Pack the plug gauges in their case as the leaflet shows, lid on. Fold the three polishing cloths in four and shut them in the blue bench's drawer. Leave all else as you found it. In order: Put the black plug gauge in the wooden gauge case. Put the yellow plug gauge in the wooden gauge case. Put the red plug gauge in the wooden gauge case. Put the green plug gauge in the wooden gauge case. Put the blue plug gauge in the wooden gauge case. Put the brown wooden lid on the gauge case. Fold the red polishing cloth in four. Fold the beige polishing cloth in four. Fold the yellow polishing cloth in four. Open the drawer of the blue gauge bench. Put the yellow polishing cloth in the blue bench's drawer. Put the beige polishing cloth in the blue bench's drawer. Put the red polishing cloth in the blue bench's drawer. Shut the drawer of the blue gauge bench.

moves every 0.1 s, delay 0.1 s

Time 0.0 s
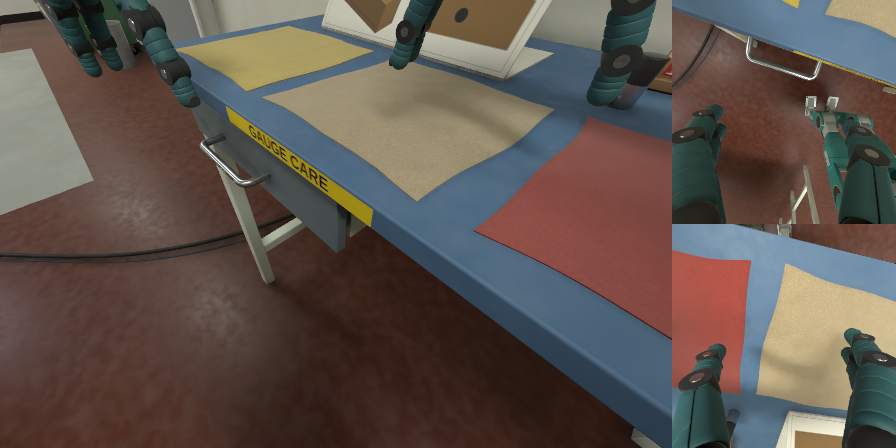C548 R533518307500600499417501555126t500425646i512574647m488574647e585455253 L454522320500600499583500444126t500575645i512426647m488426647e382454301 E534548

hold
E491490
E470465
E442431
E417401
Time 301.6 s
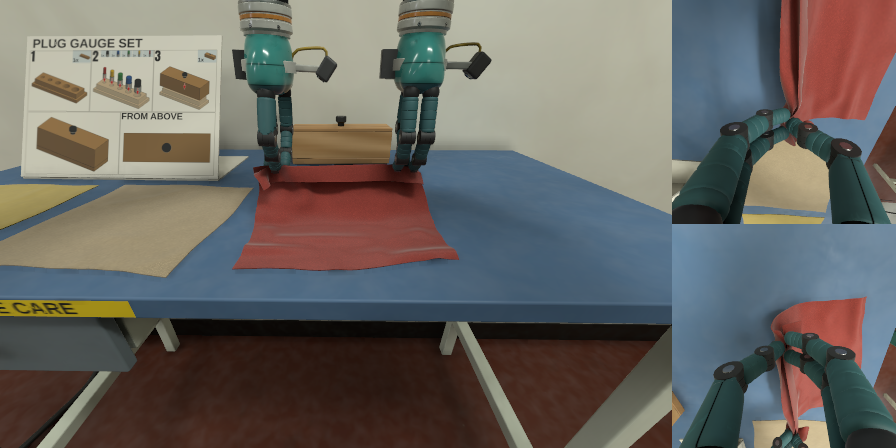C529 R527526343500600500500500400000t500492646i512509647m488507647e580469289 L483524344500600501500501400000t500511644i512498646m488499646e431466290 E500529

hold
hold
R500501497 L500501497
R501502494 L500502493
R501504490 L501504489
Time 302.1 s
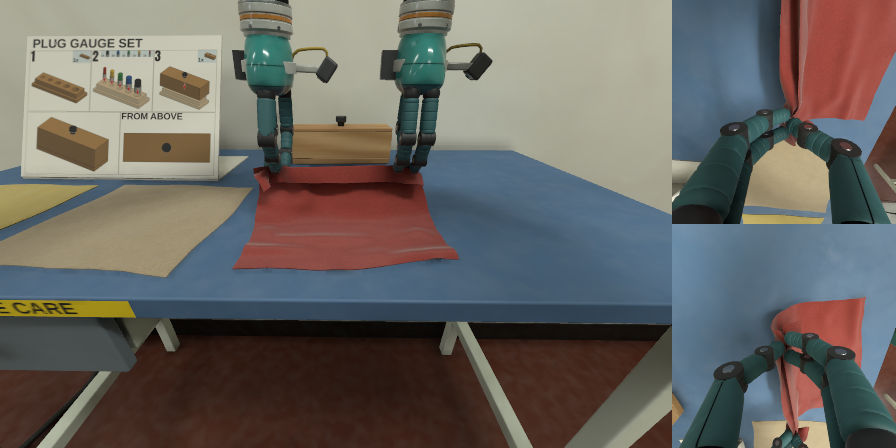C529 R528526342500600500500500400000t500492646i512509647m488507647e581469289 L483525343500600501500501400000t500511644i512498646m488499646e429467290 E500529

R502505486 L501504486
R502505484 L501505483
R502504483e514499496 L502506481
R502505481 L502506480
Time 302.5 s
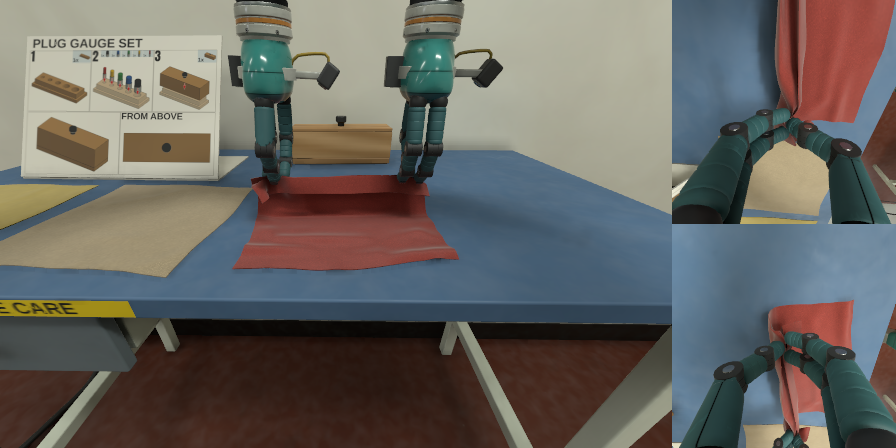C529 R528528335500600500500500400000t500494645i512505645m488506646e586470287 L484527336500600501500501400000t500511644i512498646m488499646e425468289 E500529

R502505481 L502505480
R502506482 L501505481500500499500
R502506482 L502506481
R501506480 L502507479
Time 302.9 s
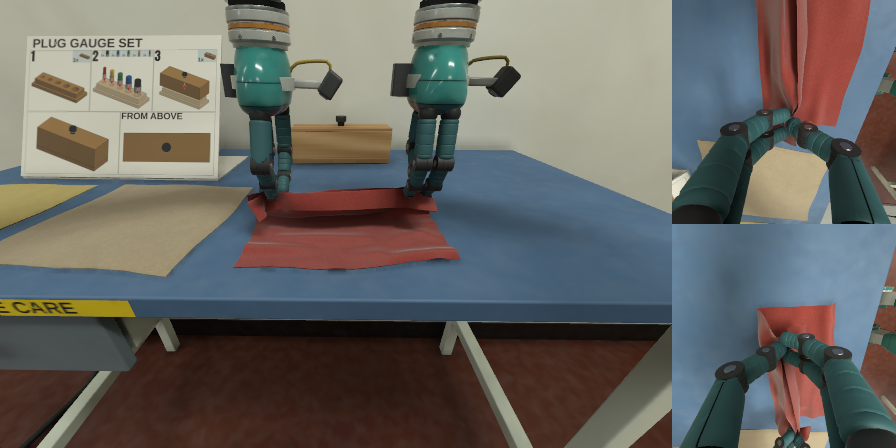C529 R529531327500600501500501400000t500494645i512504645m488506646e592471285 L485529327500600501500501400000t500511644i512498646m488499646e420470288 E500529

R501507480 L501508479e492500497
R501510485 L500510483
R500512491 L500511490
R500515498 L500515497
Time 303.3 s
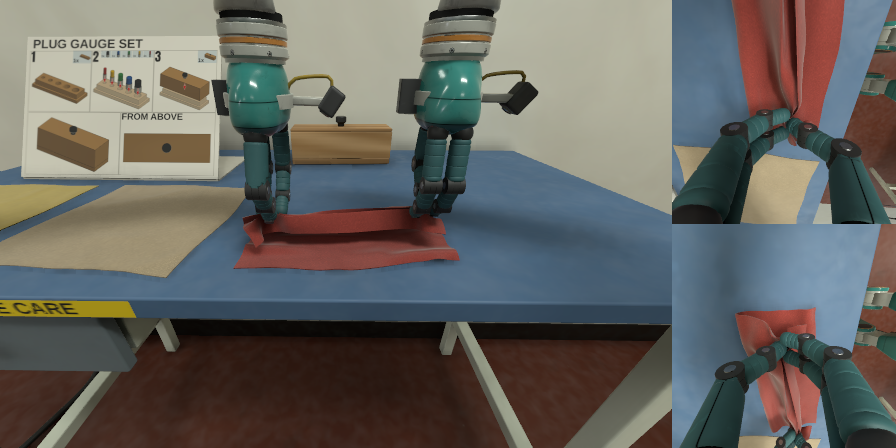C529 R529535320500600500500500400000t500494645i512504645m488506646e595473284 L485534320500600501500501400000t500511644i512498646m488499646e417471287 E500529

R500514503 L500514502
R501511505 L500512504
R500507505 L500508504
R500504503 L500504503
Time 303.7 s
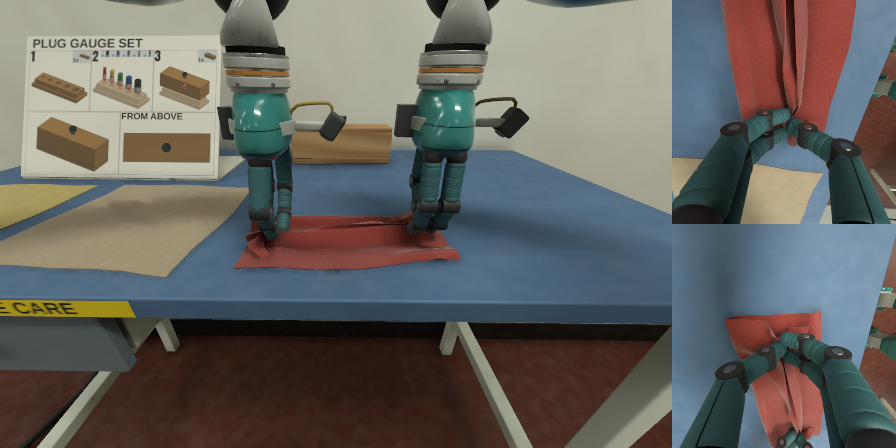C529 R529540322500600500500500400000t500494645i512504645m488506646e594476284 L485539321500600501500501400000t500511644i512498645m488499646e418474287 E500529

hold
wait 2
L500501500
R500502500 L500503500
R500504500 L500504500
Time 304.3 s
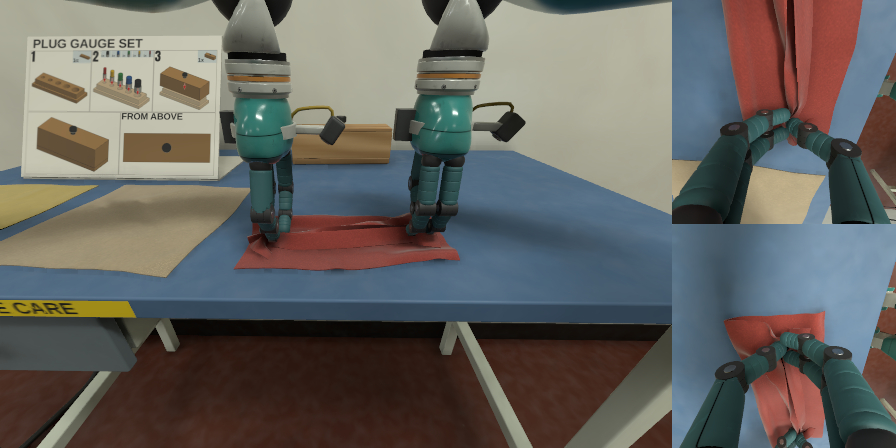C529 R529540322500600500500500400000t500494645i512504645m488506646e594476284 L485539322500600501500501400000t500511644i512498645m488499646e419474287 E500529

R500504500 L500504500
R501503500
R501503500
R500503500
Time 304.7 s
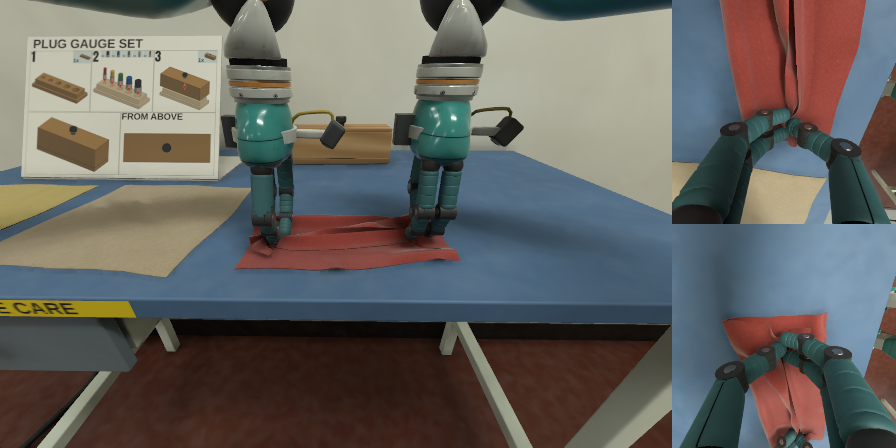C529 R529542322500600500500500400000t500494645i512504645m488506646e594477284 L485540322500600501500501400000t500511644i512498646m488499646e419475287 E500529

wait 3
Rt500516491i500492496m500487494 Lt500484492i500510494m500511493
Rt500500497i500505500m500501498 Lt500498498i500495499m500495499
Rt500482500i500520502m500517500 Lt500514501i500480501m500480501
Rt500476501i500523502m500522501 Lt500520502i500475501m500475501
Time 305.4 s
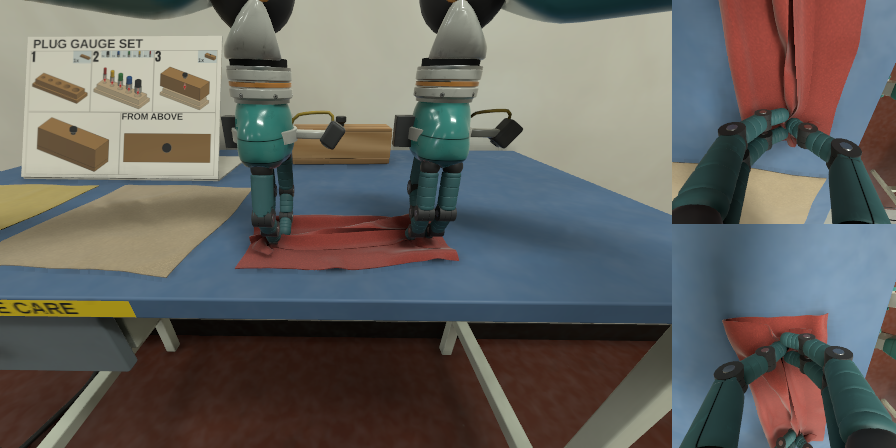C529 R529542322500600500500500400000t500492644i512508645m488509645e594477284 L485540322500600501500501400001t500512643i512493645m488494645e419475287 E500529

R500500500t500475501i500524501m500525501 Lt500522502i500476501m500476501
Rt500483500i500519500m500520500 Lt500518501i500481500m500480500
Rt500492500i500515500m500515500 Lt500513500i500491500m500490500
Rt500499500m500510500 Li500498500m500497500
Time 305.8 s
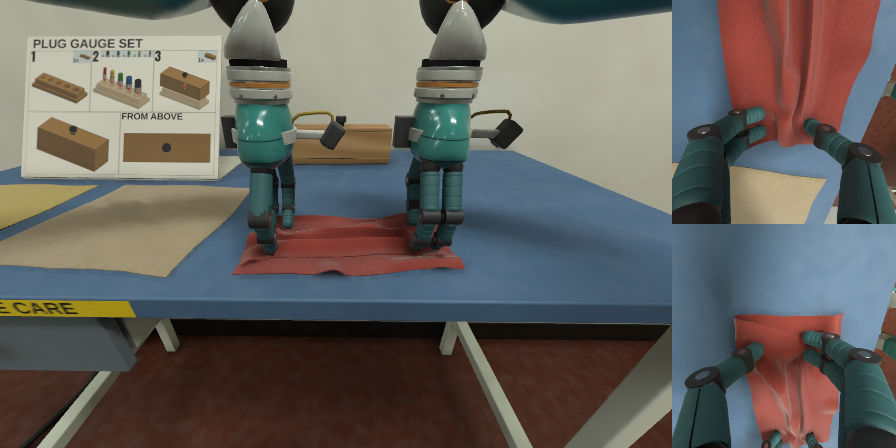C529 R529542322500600500500500400049t500467645i512532646m488533646e594477284 L485540322500600501500501400049t500534645i512469646m488469646e419475287 E500529

Rt500504500i500498500m500498500 L500501499t500503500m500501500
R500501498t500511498i500489499m500488499 L500501498t500490499i500506499m500507499
R500501497t500518495i500482497m500481497 L500501497t500480497i500512498m500513498
R500501497t500518494i500482497m500482497 L500501497t500476494i500515497m500516496
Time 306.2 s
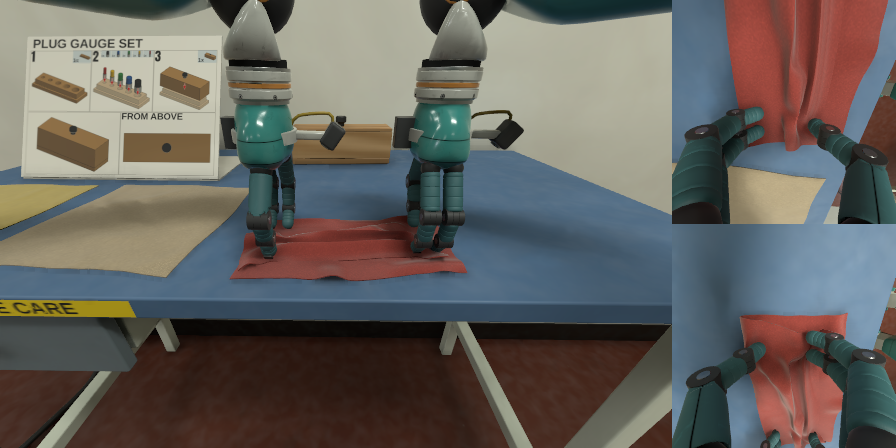C529 R529542321500600500500500400033t500477643i512526645m488527645e594477284 L485540321500600501500501400038t500529644i512473645m488474646e418475287 E500529

R500501498t500511497i500488498 L500501497t500483495i500513497m500513497
R500501497t500502501i500495500m500495500 L500500497t500493499i500507499m500507499
R500501497t500497503i500499502m500500502 L500500497t500501502i500502501m500502501
R500501497t500496503i500501502 L500501497t500504503i500499502m500499502
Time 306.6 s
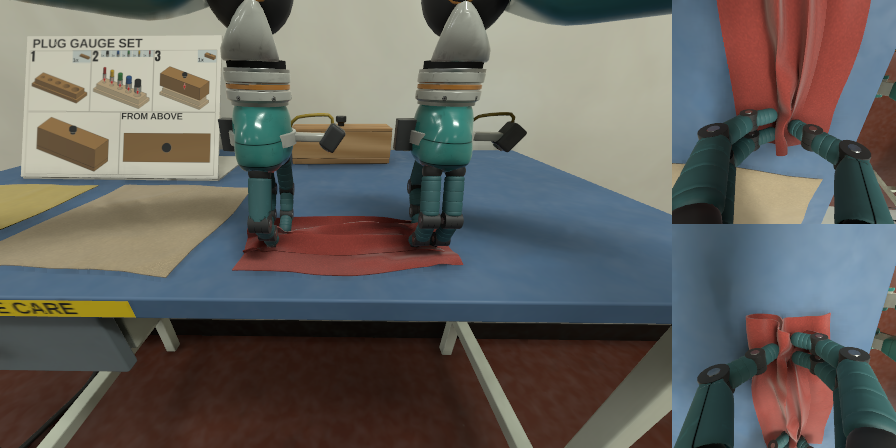C529 R529542320500600500500500400013t500485642i512515644m488516644e595477283 L485541319500600501500501400011t500514641i512485644m488486643e418475287 E500529

R500502497i500502502m500502502 L500502497t500504503m500498502
R500503497t500498502 L500502497t500503502i500498501
R500502497t500498502 L500502497t500503502i500499501
R500502496 L500503497i500499501m500499501
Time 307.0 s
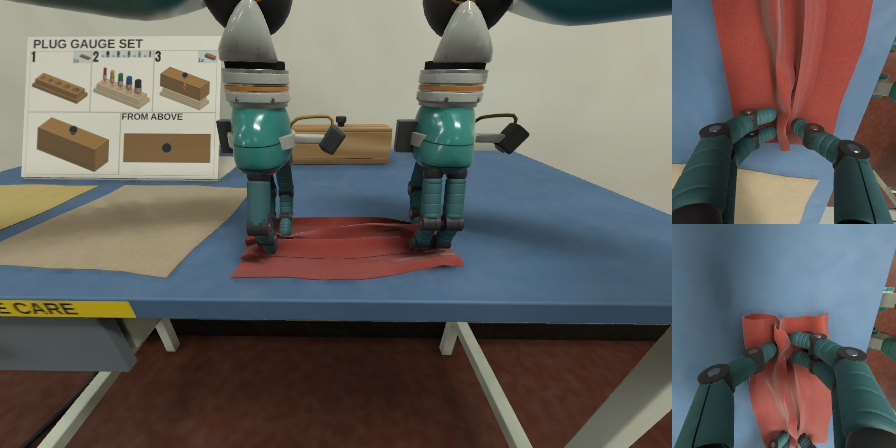C529 R529543319500600500500500400016t500482644i512515645m488516645e595477283 L485541318500600501500501400016t500517643i512483645m488484645e417475287 E500529

R500502496 L500502497i500499501
R500502497 L499502496t500503502m500499501
R501502497 L499502496
R501502496t500499500 L499502497t500503501
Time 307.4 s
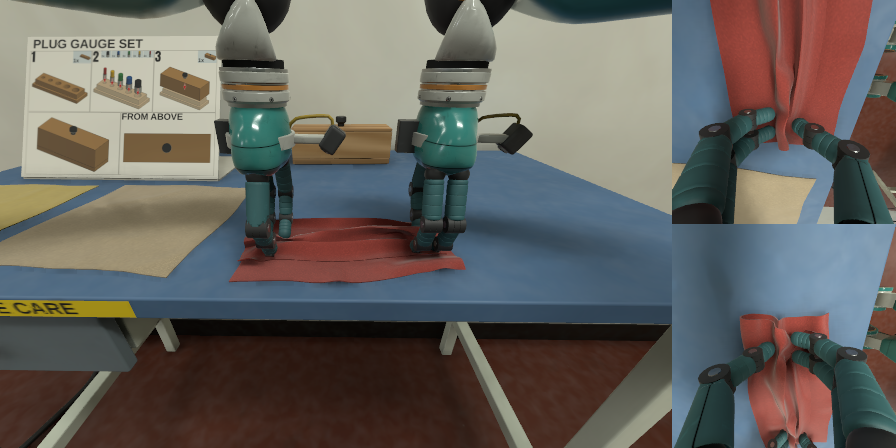C529 R529542318500600500500500400017t500481645i512515645m488516645e596477283 L485540317501600501500501400018t500517644i512482646m488483646e417475286 E500529

R500501497m500502501 L500502497
hold
Ri500502501
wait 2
R500497500i500502501m500502501 L499498500
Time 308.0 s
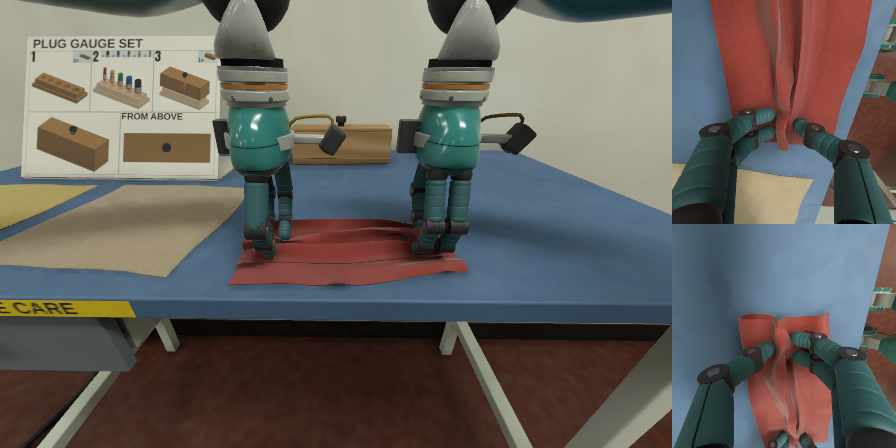C529 R529542317500600500500500400019t500480645i512516645m488516645e596477283 L485540316500600501500501400019t500518644i512482646m488483646e417475286 E500529

R500492499 L499492500
R499486500 L500485501
R499481500 L501481501t500504501i500495501m500494501
R500479502t500492501i500510501m500509501 L500480502t500511501i500489501m500488501
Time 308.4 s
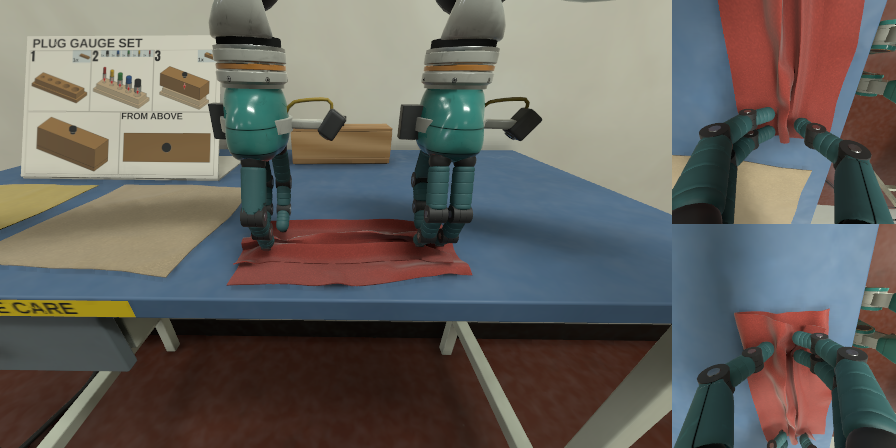C529 R529537317500600500500500400020t500480645i512517646m488518646e596475283 L485535316500600501500501400022t500521645i512481646m488482647e416472286 E500529

R500478505t500489500i500512500m500511500 L500478504m500489500
R500479507m500510500 L500479507t500507500
R500482509t500495500i500506500 L500482510
R500486509 L500487510m500498500
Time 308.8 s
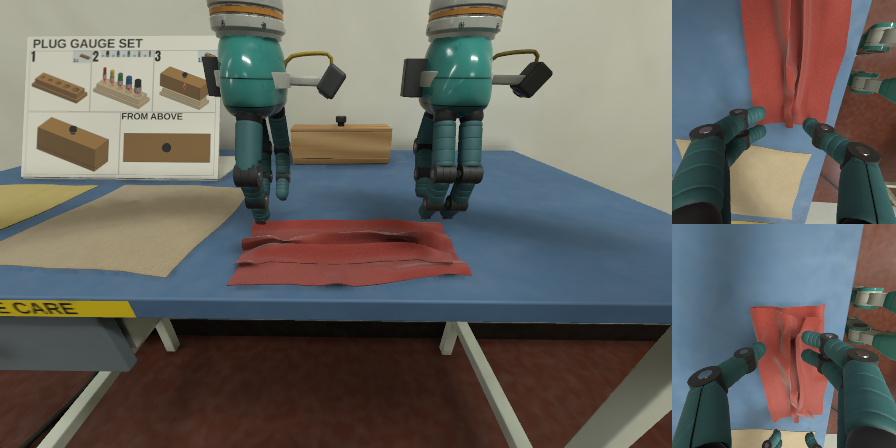C529 R529528320500600500500500400041t500470645i512529646m488528646e595470284 L485526319501600501500501400042t500530646i512471647m488472647e417468287 E500529

R500491508 L500491508
R500495505
R500499501 L501499501
hold
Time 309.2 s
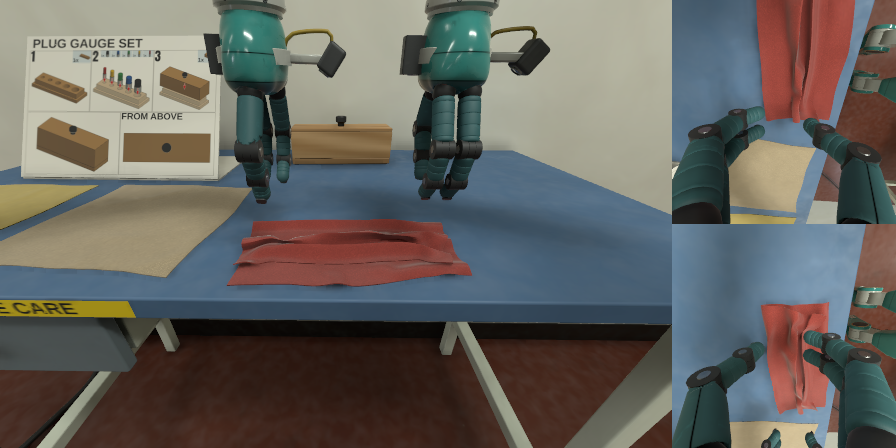C529 R529525322500600500500500400043t500469646i512529647m488529646e594469284 L485523321501600501500501400042t500530646i512471647m488471647e418467287 E500529

hold
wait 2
R498504498 L501504498
R495507495 L502507495
R492511493499500500500 L503512493
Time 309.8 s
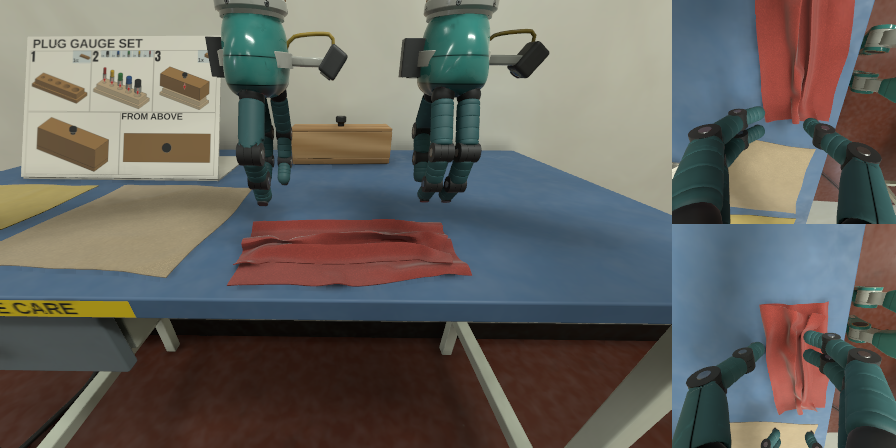C529 R528527321500600500500500400043t500470646i512529647m488529646e594470284 L486525320500600501500501400042t500530646i512471647m488471647e418468287 E500529

R492514493 L504515493499500501500
R492518493499500500500 L503518493
R494519494 L502520495499500500500
R497519497499500500500 L502520497
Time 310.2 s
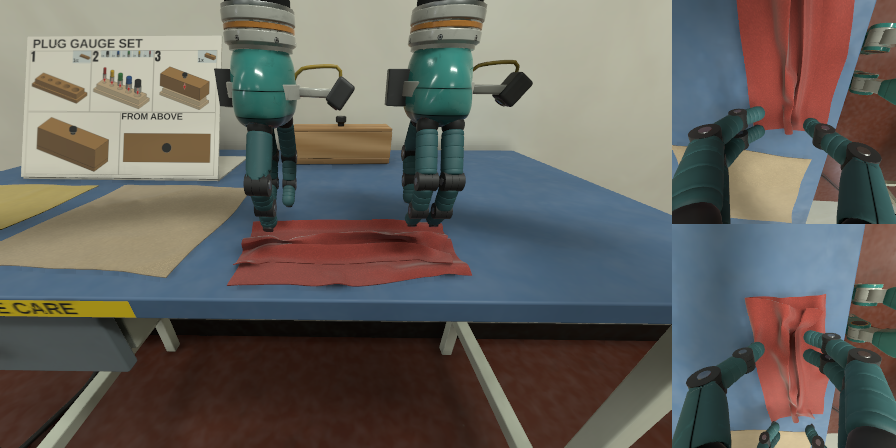C529 R525534318500600499499499400043t500470646i512529647m488529646e592474285 L487532317500600499500499400042t500530646i512471647m488471647e419472287 E500529

R499518499 L501518499e502506500
R500515500 L500514499
R500511500 L500509500
L500505500
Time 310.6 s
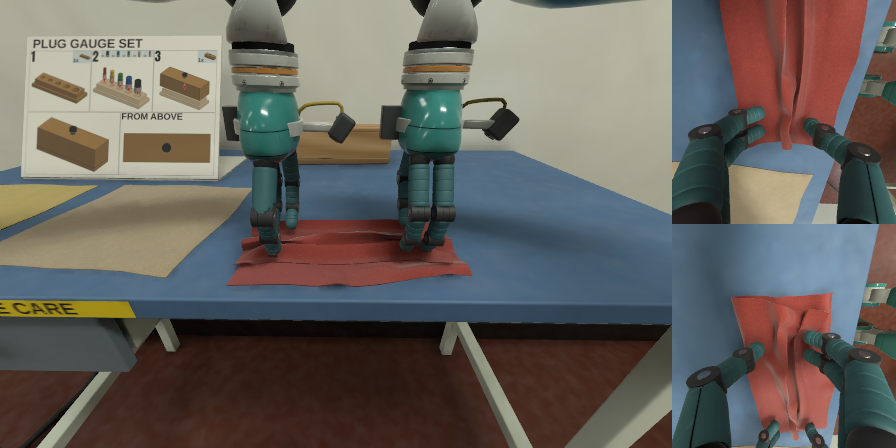C529 R525540318500600498500498400043t500470646i512529647m488529646e592477285 L487539317500600499500499400042t500530646i512471647m488471647e419474287 E500529

R500502500
L500500500
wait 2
R500501500 L499501500
R500502500 L499503500
R500503500 L500503500
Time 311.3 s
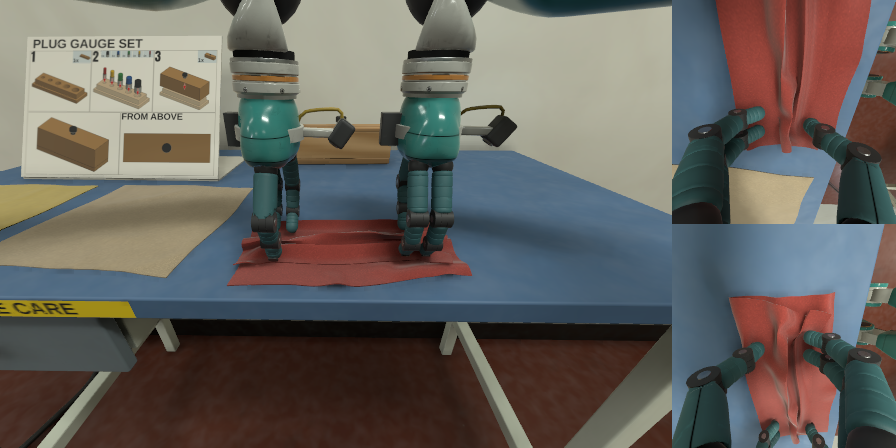C529 R525541318500600498500498400043t500470646i512529647m488529646e592478285 L487539317500600499500499400042t500530646i512471647m488471647e419475287 E500529

R500503500 L501503500
R500503500 L500503500
R500503500 L500503500
R500504500 L500504500i500499500
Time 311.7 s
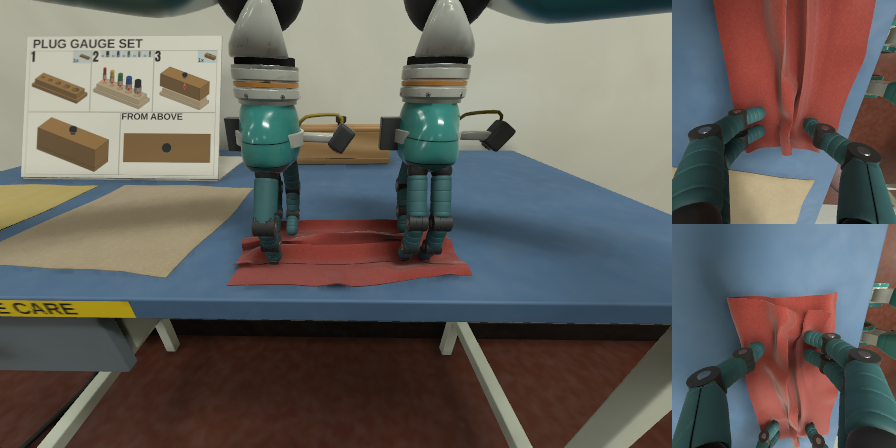C529 R525542318500600498500498400043t500470646i512529647m488529646e592478285 L487540317500600499500499400042t500530646i512471647m488471647e419475287 E500529

R500504500
L500503499
Li500498500
hold
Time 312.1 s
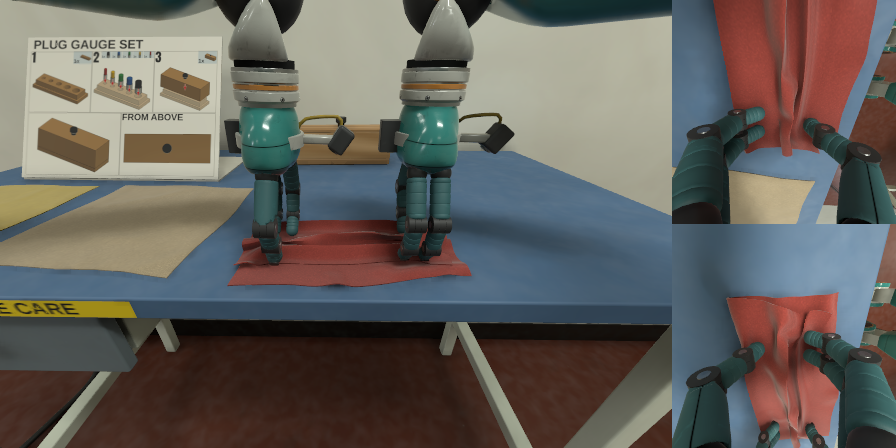C528 R525542318500600499500499400043t500470645i512530646m488529646e592479285 L487541317500600500500500400043t500530645i512471646m488470647e419475287 E500529

hold
R500504498t500490500i500509500m500510500 L500503499t500510500i500489501m500491500
R500504497t500480500i500519500m500520500 L500503498t500521499i500478500m500480499
R500504497t500477500i500522500m500522500 L500503497t500523499i500475500m500477499
R501504497t500480499i500521499m500520499 L499503497t500519499i500477500m500479499
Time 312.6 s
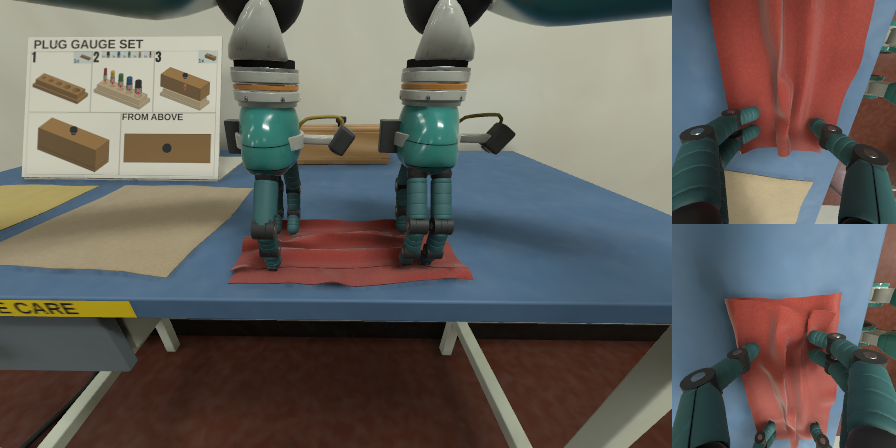C528 R525542317500600499500499400069t500456646i512541646m488542646e592479285 L487541317500600500500500400073t500547645i512457646m488456646e419476287 E500529

R501504497t500486499i500515499m500514499 L499502498t500505500i500484499m500487499
R500504497t500492499i500511499 L499502498t500496500i500490499m500499500
R500503497t500504501i500497501m500498501 L499502498t500494501i500495500m500506501
R501503497t500515501i500487501m500488501 L499502498i500499500m500508501
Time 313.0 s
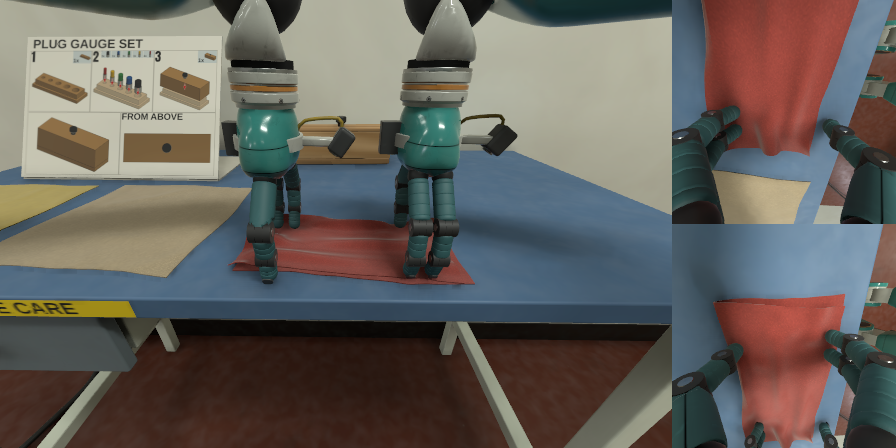C529 R525542316500600498500498400091t500445645i512553646m488553646e592479284 L487541315500600500500500400088t500550645i512444645m488446646e418476287 E500529

R501503497t500524499i500480500m500481500 L499501498i500501501m500508501
R501503497t500527497i500478499m500479499 L500502497t500499500i500504501m500508501
R501504496t500519498 L500502497i500505501m500507501
Rt500513498i500486499m500486499 L500502497i500506501m500507500
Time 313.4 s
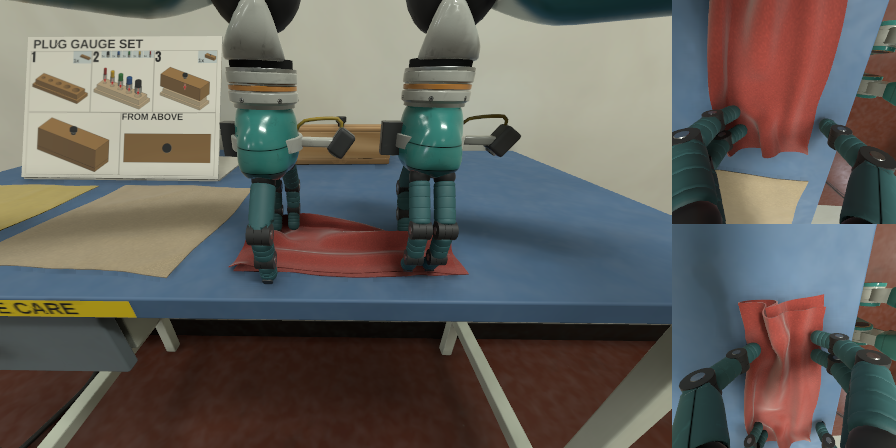C529 R525542314500600498500498400044t500472643i512532645m488533645e593479284 L487541314500600500500500400082t500548646i512446646m488451647e418476287 E500529

R500503499t500506500i500490500 Li500507501m500506500
Rt500502500m500493500 Li500507501m500505500
Rt500500501 Li500507500
Rt500499501m500498501 Li500507500
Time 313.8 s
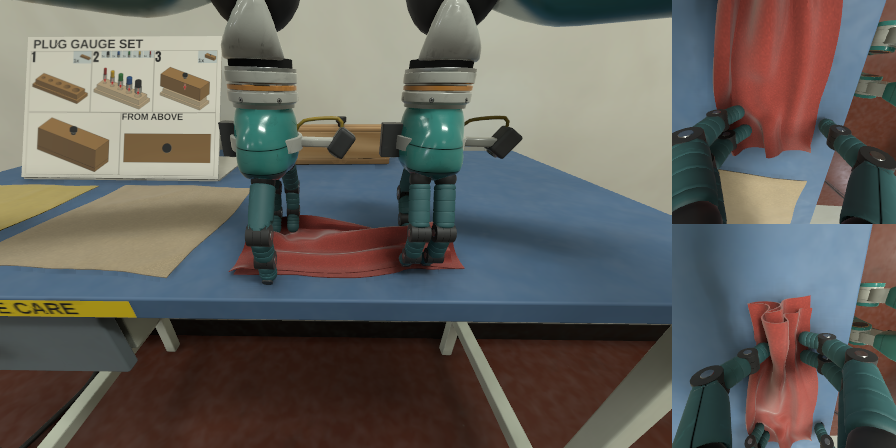C529 R525543314500600498500498400029t500477643i512523645m488524645e593479284 L487540314500600500500500400078t500548645i512450647m488456647e418476287 E500529

Rt500498501i500500501m500500501 Li500507500m500501500
Rt500498501
Rt500498501 Lm500499500
Rt500498501i500501501m500501501
